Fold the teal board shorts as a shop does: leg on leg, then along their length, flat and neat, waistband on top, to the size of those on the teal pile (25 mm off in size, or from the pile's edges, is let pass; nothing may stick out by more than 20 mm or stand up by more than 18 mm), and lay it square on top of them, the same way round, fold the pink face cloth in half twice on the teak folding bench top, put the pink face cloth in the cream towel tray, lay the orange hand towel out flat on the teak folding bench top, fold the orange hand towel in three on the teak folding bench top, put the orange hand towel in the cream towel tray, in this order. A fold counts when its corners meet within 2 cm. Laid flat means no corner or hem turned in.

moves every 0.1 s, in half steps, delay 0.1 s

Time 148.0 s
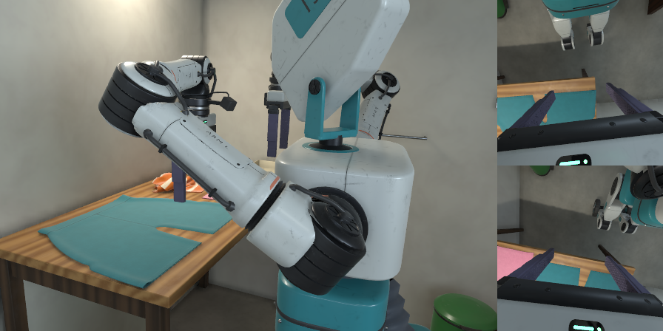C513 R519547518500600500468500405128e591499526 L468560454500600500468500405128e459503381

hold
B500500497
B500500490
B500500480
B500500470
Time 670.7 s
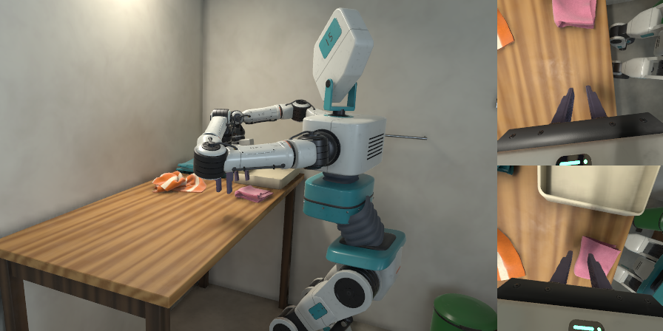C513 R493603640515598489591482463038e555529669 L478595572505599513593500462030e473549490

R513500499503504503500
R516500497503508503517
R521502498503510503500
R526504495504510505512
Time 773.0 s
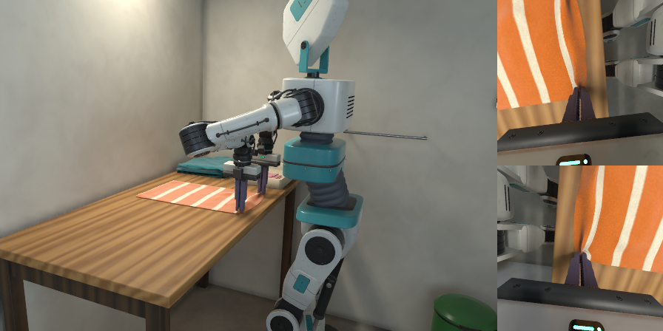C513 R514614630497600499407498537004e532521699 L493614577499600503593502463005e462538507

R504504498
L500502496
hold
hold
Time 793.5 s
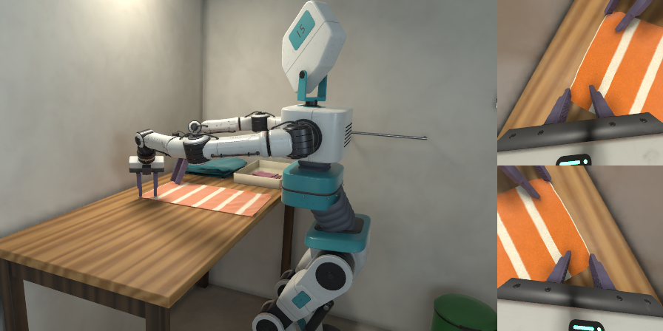C513 R416615664468593480446500584045e511545676 L398615616491593537597501522046e458551540

L498508501
R499508498500500500495 L501508502499500498495
R501508497 L503508501
R503508497500500500495 L505508502498500501494
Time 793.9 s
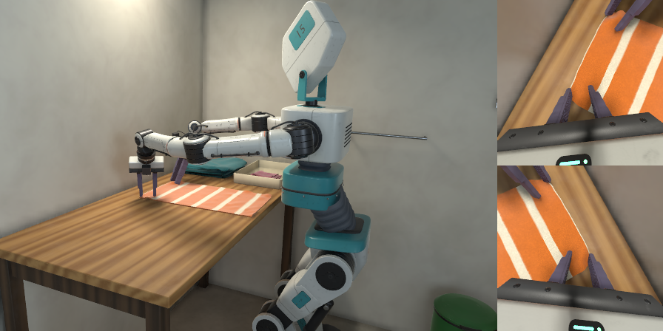C513 R416615664468593480446500584041e511545676 L398615616491593537597500522041e459551540

R504508494 L507510501
R504508494499500498495 L507510501500500500496
R504508494 L507510501
R504508494500498500495 L507510501499500498495
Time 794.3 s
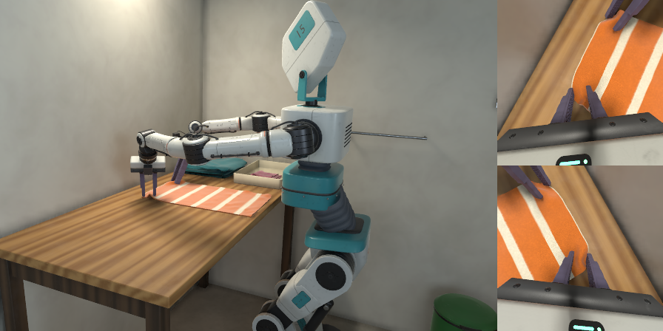C513 R416615663468593480446500584031e512545677 L399615616490592537597501523031e458551539

R504508494 L508510503
R504508494501500497495 L507512501499500498495
R504510494 L510512502
R504510494499500498495 L507512501497500499495
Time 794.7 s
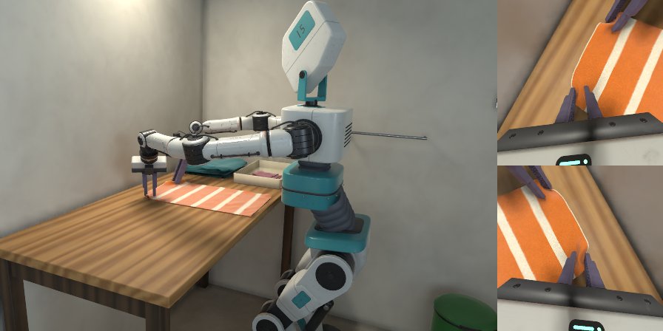C513 R417615662468593480446500584020e513544678 L400615617491592537597501523021e458552538

R506508493 L509512500
R504510494500500500495 L509512500499500498494
R504510494 L509512500
R504510494499500498495 L507512501499500498495
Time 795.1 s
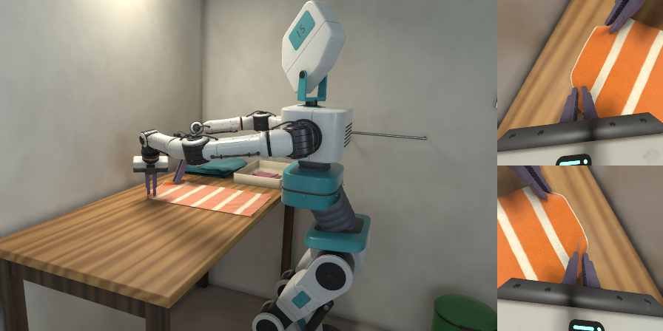C513 R417615661467592480446499584011e513544679 L401615617491592537597501523011e458552537

R506510493499498498495 L507512501497500499495
R506510493 L508512499
R506510493 L511512500
R506510493 L509514500
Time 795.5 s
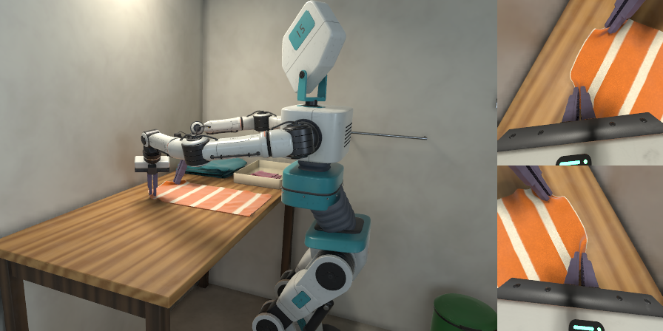C513 R418615660467592480446499584006e514544680 L402615617490593536597501523005e458552536

R505510496501500497490 L506514499499500498490
hold
hold
R504504498 L504510498498502496500
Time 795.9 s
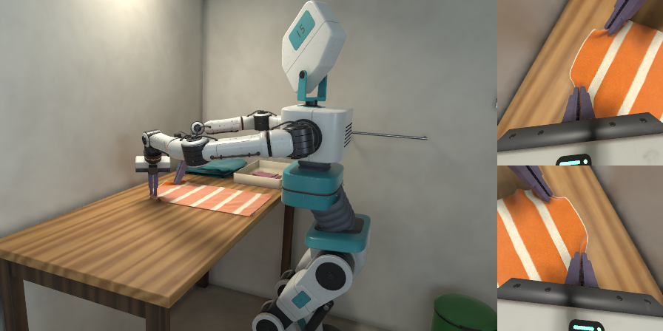C513 R418615659468592480446499584005e514544680 L403615618490592537597501523004e458552536

R504500498 L504504498
R504492500501498497500 L505496498497502497500
R508482499503496497500 L509486496496502500500
R515472494506494499500 L515476495495504504500
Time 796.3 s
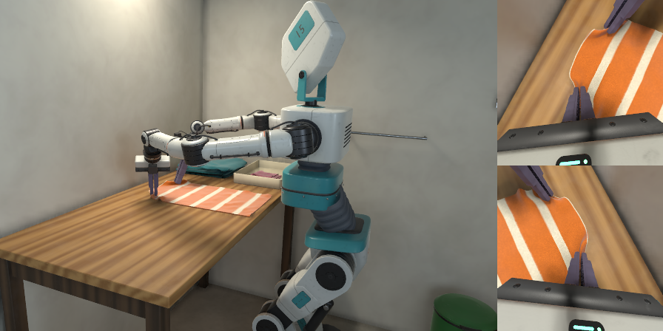C513 R419614659469593480445500583005e514543680 L403614617492593536598500522004e458552536

R519468489510494502500 L521470493492508508500
R523468488512490503500 L523466492493512509500
R524468490514486503500 L523466492494514511500
R524468490512484503500 L524468490492514512500
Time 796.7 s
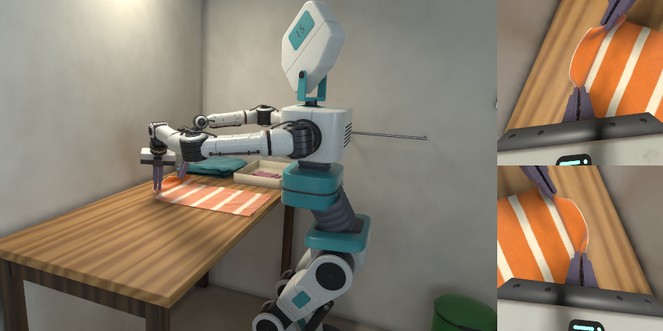C513 R424607657468594486440492579005e517538684 L408607616488594532599508515004e457548532

R525468491512484503500 L526468489492516512500
R526472491513484505500 L526472489494518511500
R526474489513482505500 L526474491494518511500
R528476490511480506500 L528478490495520513500
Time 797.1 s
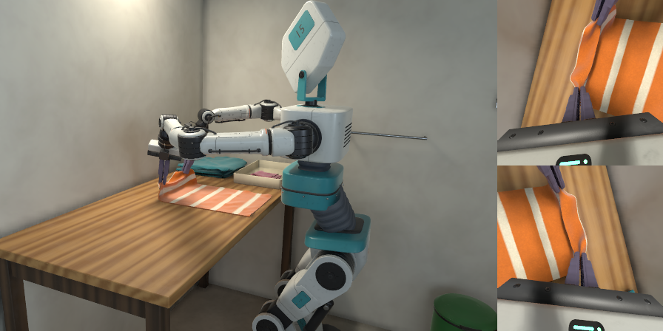C513 R429600655466594492431481570005e521532688 L414601613482594529598518502004e456545526

R529478487509478507500 L528478490497522512500
R529480487509476507500 L528480490498524512500
R531482486509476507500 L529482487500524511500
R534484487510476509500 L529484487500524511500
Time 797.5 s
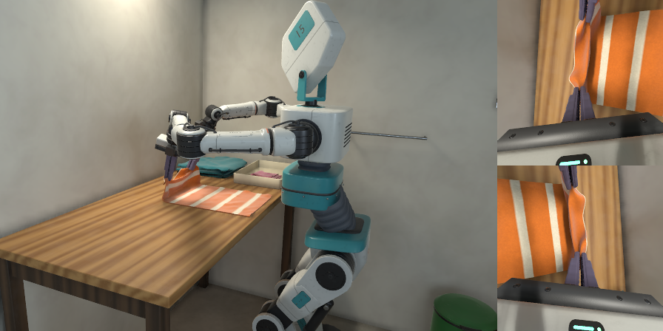C513 R436595652462592493422472556005e526528693 L420596611478593531595528485004e457542520

R534486487510476509500 L530484489498524512500
R532490488508476508500 L530490489498524512500
R532494488508476508500 L529494487498524512500
R533498486508476508500 L530500485500524511500
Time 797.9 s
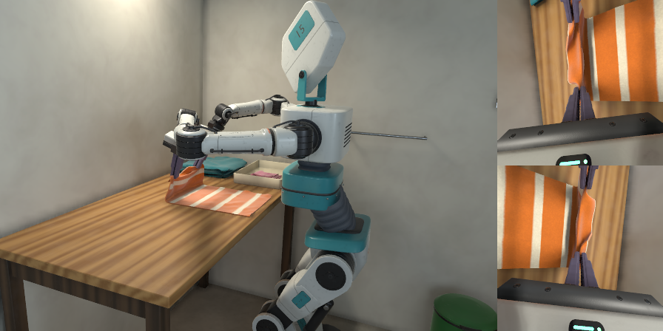C513 R443592649457590492415463538005e532526698 L427593608475590535588536468004e457542513

R534502487506476508500 L533504486502524510500
R534508487503476507500 L532508488504524509500
R536512487503474507500 L532510488503524507500
R536514487504474509500 L531512486501524508500
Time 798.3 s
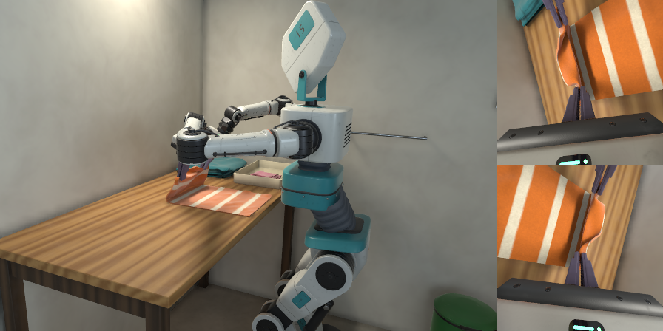C513 R451593646453587487412456521005e538527703 L434594605475587541577544454004e459543504

R536516487504476509500 L531516486502526510500
R532518488503476507500e529508516 L529518487504526509500
R529518487503476507500e525508513 L529518487503524507500
R529520487501480508500e524510511 L529522487502520505500
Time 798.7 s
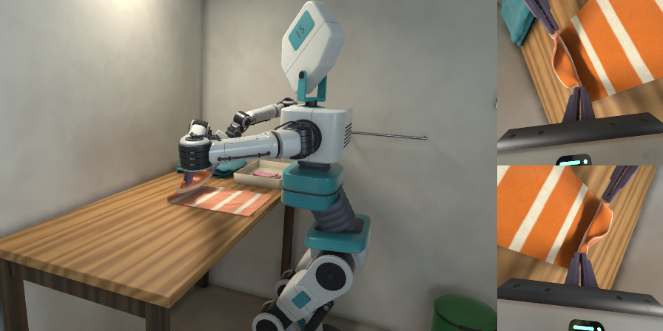C513 R458597643450584480414450503005e545530707 L441597602478585548564550442004e462546496

R530526489501482506500e525516513 L528526490504518505500
R526530491501482506500 L526530491506516504500
R524534490500484504500 L524532490506516504500
R522534490500486504500 L522534490503516503500
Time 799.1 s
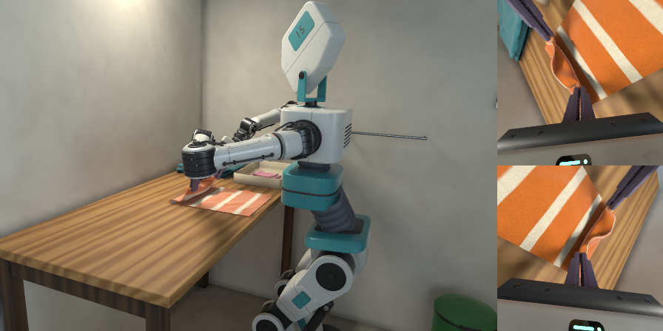C513 R464603641449582474417445490005e551533710 L447603600481582554554555436004e466549490

R518532492500486504500 L521534493503514503500
R515528495500488504500 L515530494503510503500
R514524496499492503500 L511522495503508501500
R507518497499496503500 L509516496
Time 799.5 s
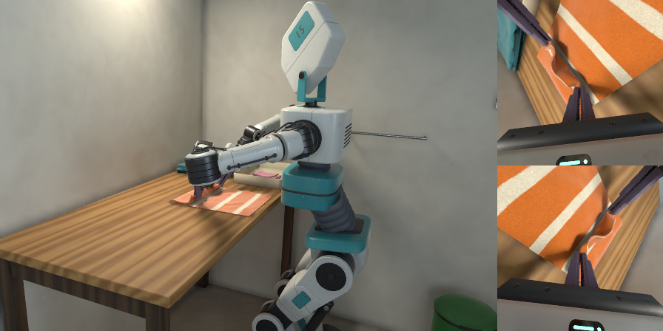C513 R468609639449580469420443484005e554538711 L450610599484580557547557433004e469552485

R504512498501496502500 L504512498500504500500
L502506499
R500500500500500500500
hold
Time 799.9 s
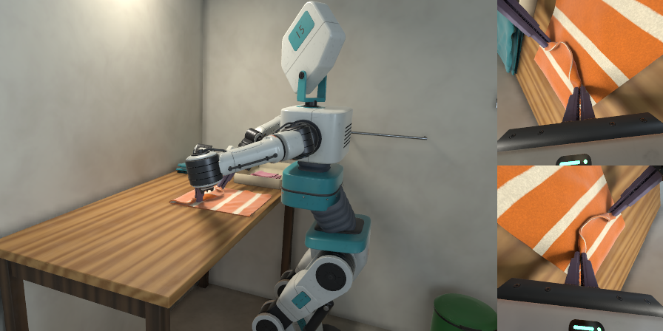C513 R469612639449580468421442481005e555539712 L452612598486580558545558431004e470553484

R500500500
hold
L506500499
R502500499 L511500500
L508500499
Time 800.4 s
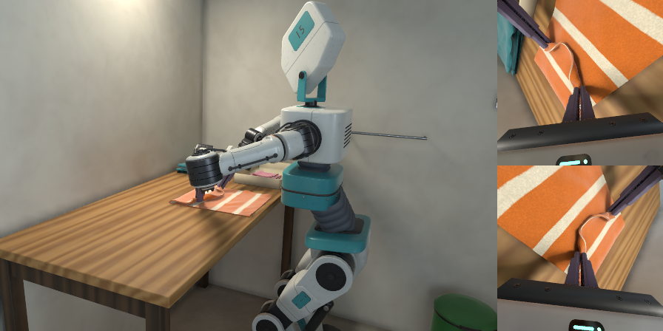C513 R469612639449580468421442482005e555539712 L452612598486580558545558431004e470553484

R500500500500500500516 L503500501500500500516
R493496499 L498496505
R488490497500500500531 L493490509500500500532
R486488497 L490488513
